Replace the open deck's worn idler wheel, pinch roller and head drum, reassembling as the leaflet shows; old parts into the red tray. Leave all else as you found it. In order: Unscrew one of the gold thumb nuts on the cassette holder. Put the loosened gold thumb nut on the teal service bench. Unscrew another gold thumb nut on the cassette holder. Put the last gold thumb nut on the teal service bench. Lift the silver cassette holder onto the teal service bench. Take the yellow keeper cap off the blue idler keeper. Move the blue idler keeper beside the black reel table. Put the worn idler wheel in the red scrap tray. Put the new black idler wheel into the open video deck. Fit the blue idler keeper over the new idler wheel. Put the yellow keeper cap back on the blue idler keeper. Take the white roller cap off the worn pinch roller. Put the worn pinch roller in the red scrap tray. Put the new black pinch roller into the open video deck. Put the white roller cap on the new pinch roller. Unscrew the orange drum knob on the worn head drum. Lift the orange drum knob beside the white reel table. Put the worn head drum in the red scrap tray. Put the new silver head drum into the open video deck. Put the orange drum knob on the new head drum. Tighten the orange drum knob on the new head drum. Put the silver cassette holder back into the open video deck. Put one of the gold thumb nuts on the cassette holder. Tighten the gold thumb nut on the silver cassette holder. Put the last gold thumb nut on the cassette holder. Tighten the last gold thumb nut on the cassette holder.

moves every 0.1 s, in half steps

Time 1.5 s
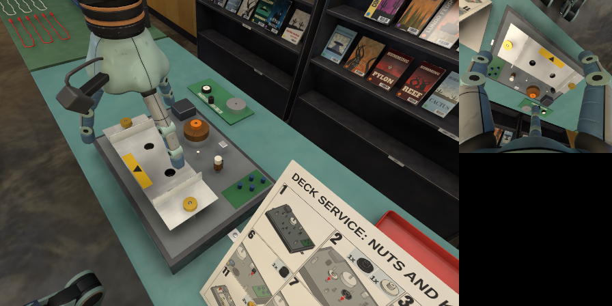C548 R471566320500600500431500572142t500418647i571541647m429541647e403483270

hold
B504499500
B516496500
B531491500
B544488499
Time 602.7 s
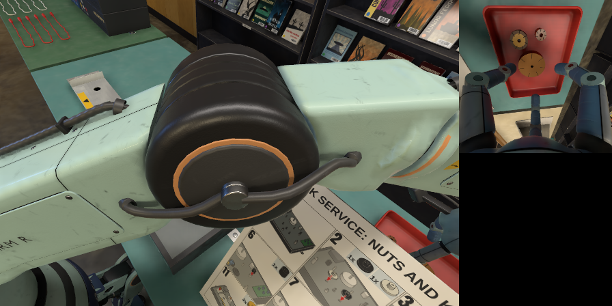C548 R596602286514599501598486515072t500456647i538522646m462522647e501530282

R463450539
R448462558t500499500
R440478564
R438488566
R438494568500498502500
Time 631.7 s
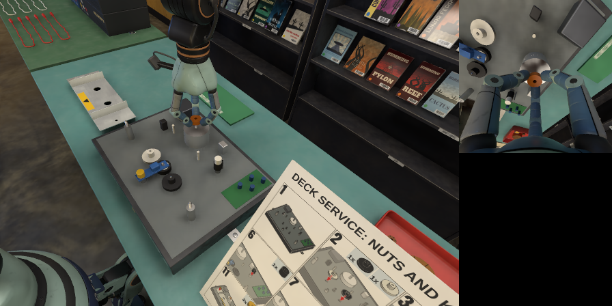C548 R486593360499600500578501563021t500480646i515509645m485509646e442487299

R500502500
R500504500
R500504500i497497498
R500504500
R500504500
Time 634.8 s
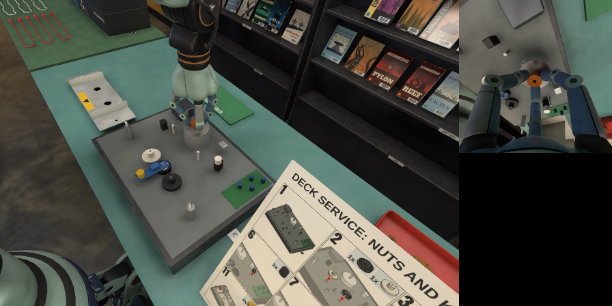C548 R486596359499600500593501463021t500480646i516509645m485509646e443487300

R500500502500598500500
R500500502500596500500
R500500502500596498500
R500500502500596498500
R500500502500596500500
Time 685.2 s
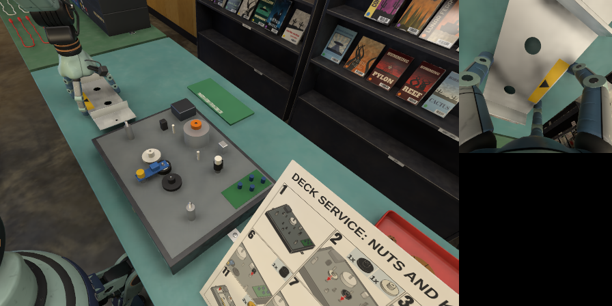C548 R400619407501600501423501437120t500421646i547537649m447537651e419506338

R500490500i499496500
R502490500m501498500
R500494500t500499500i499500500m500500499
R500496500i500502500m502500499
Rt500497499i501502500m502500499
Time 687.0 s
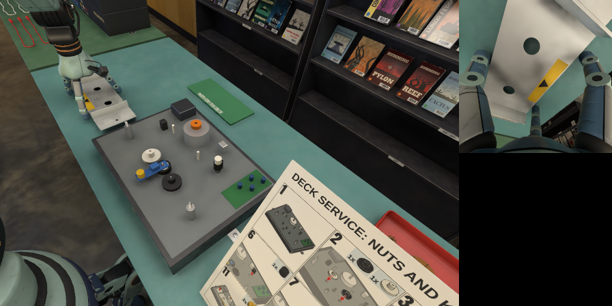C548 R400619407500600501423501436142t500413644i573543646m427543646e419506338

Rt500495497
Rt500500499m497501498
Rt500501500
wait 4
Rt500512504i489493504m511494504
Rt500513504
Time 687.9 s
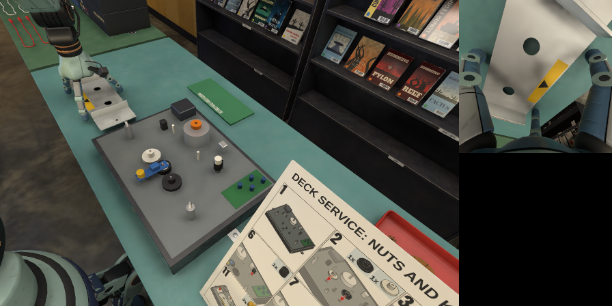C548 R400619407500600501423501436142t500413643i575544643m425544643e419506338

Rm509495503
Rt500499500
Rt500494499i494497503m506496503
Rt500499501i490494504m510493504
Ri489493504m511493504
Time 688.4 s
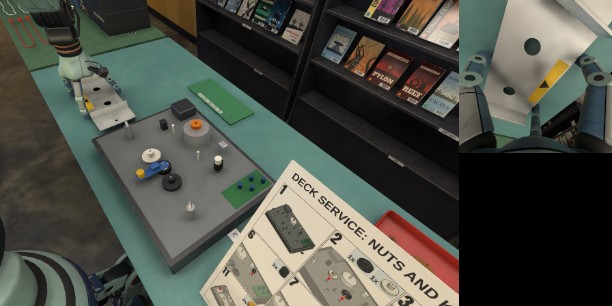C548 R400619407500600501423501436137t500417645i563537648m437537648e419506338

Rt500508503i488492501m512492501
hold
Rt500509503
hold
Rt500506503i499498500m501498500
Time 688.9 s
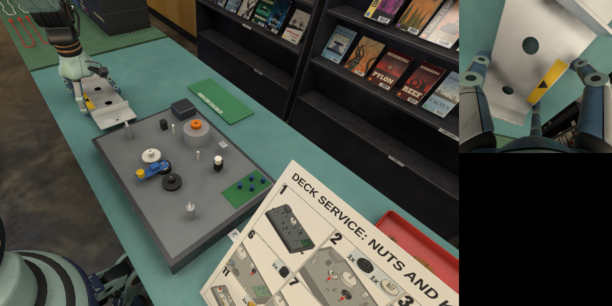C548 R400619407500600501423501437124t500418646i554533649m446534649e419506338

Rt500505502i501499499m499499499
Rt500504502i503499499m497499499
Rt500503501i503499499m497499499
Ri503500500m497500500
Rt500502501i503500500m497500500
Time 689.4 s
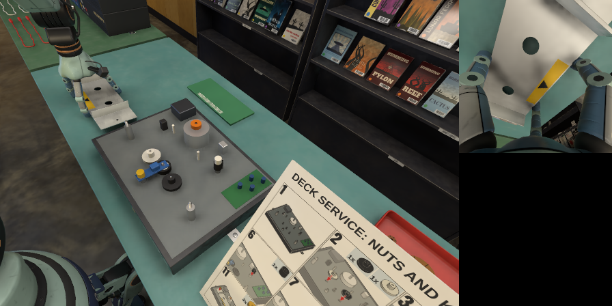C548 R400619407500600501423501437128t500417646i557535648m443535647e419506338

Rt500506502i498497501m502497501
Rt500509503i492494501m508494501
Rt500510503i492494501
Rt500512502i491493500m509493500
hold
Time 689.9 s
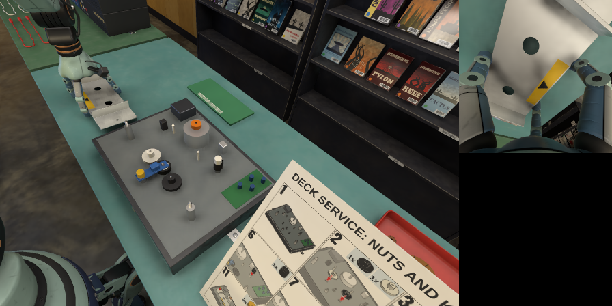C548 R400619407500600501423501436122t500419647i553533648m447534648e419506338

hold
Rt500508503i499496501m501496501
Rt500507502i502498500m498498500
Rt500506502i504499500m497498500
Rt500505502i504499500m496499500
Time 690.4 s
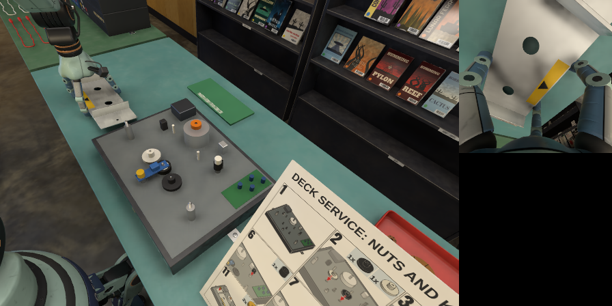C548 R400619407500600501423501436121t500419646i552533648m447534647e419506338

Rt500504502i504499500m496499500
Rm496499500
Rt500504501i503499499
Ri503500500m497499500
Ri506502500m494501500
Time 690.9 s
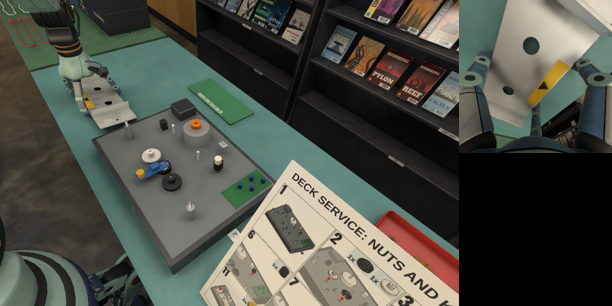C548 R400619407500600501423501436126t500419646i556534647m444535648e419506338

Ri509503500m491503500
Rt500504501i509503499m491504499
Rt500504501i508502499m493503499
Rt500505501m495502499
Rt500498500i510504498m491504498
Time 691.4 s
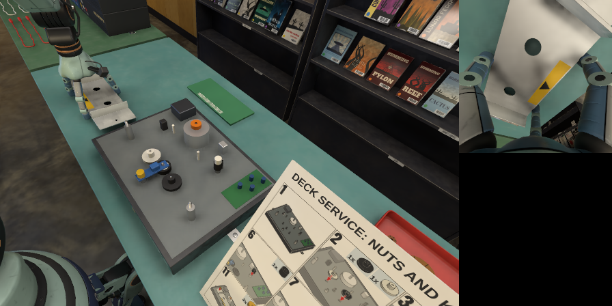C548 R400619407500600501423501436140t500421646i567539647m433539647e419506338

Rt500496500i509504498m491504498
Ri505503499m494502499
Ri499500501m501499501
Rt500494497i502502498m498501498
Rt500494496
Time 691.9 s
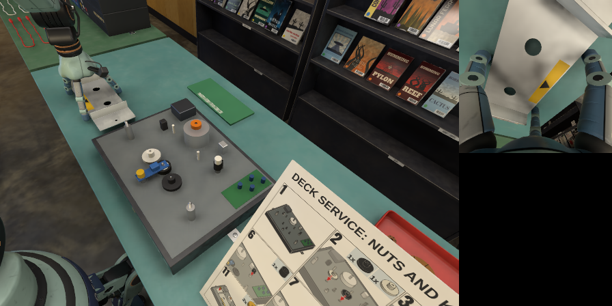C548 R400619407500600501423501436142t500414645i575543645m425543645e419506338

Rt500495497
hold
Ri500500499
hold
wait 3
R500498500500500502500
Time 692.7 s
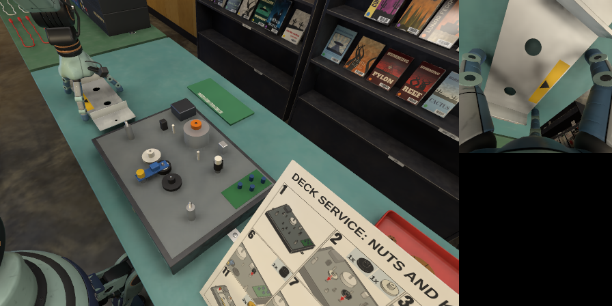C548 R400619407500600501423501436142t500411643i577544642m423544643e419506338

R502496502
R502496502498500502500
R500498502498500502500
R500500500
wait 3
Rt500513504i491495504m511494504
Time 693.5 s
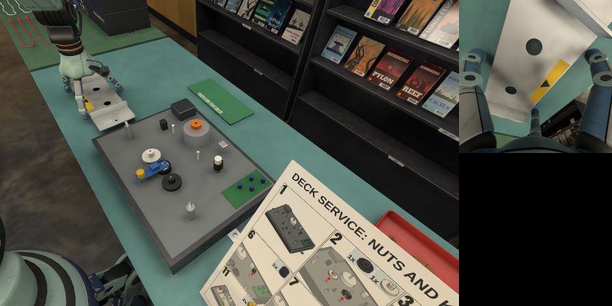C548 R400619407498600500423499437142t500411643i577544642m423544643e420506338

hold
Rt500510503
Rt500498500i495497502
Rt500495499i492495503m507496503
Rt500500501i488493504m511493504
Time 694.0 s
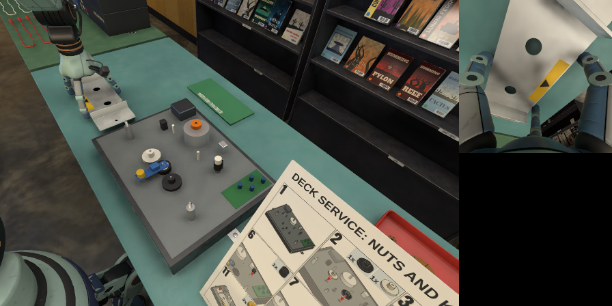C548 R400619407498600500423499436141t500419646i567539647m433539647e420506338

Rt500502501i489493504m511493504
Rt500508503i488493501m512493501
Rt500509503i493494500m507494500
Rt500510503
Rt500508503i500495499m500495499
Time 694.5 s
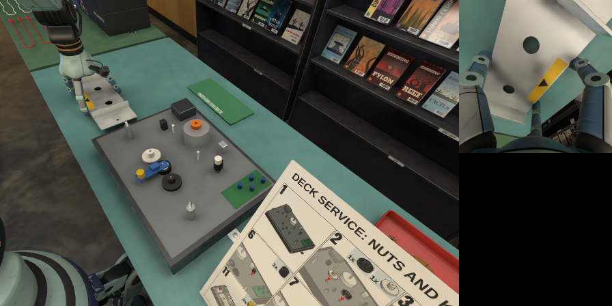C548 R400619407498600500423499437126t500419646i556534649m444535649e420506338

Rt500506502i503496499m497496499
R500500500t500504502i504497499m496497499
Rt500504501i504498499m496498499
Rt500503501i503499499m496499499
Ri503500500
Rt500502501m497500500
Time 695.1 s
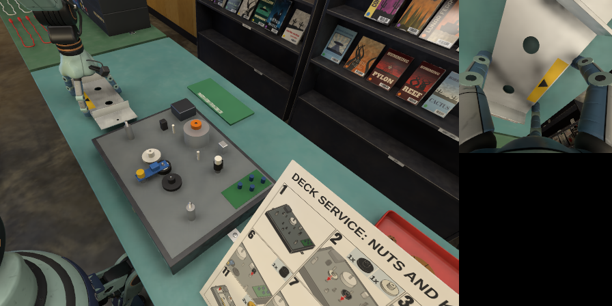C548 R400619407498600500423499437131t500418646i559535647m440535647e420506338

hold
Ri501499500
Rt500501500m500499500
Rt500500499i499500500m501500500
Rt500498500i502501500m499501500
Rt500496500i504502500m497502500
Rt500496499i509505500m492504500
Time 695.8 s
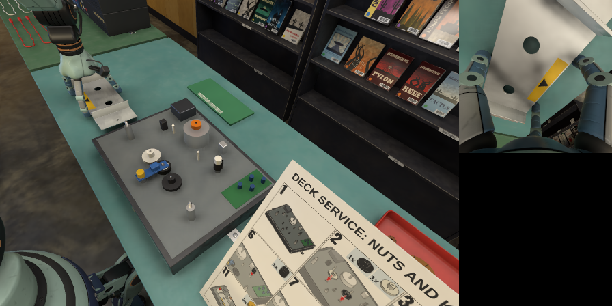C548 R400619407498600500423499437137t500415646i562537647m437537647e420506338

Rt500501501
Rt500504501m495502500
Rt500505501
Rt500495497i507504496m492504496
Rt500493496
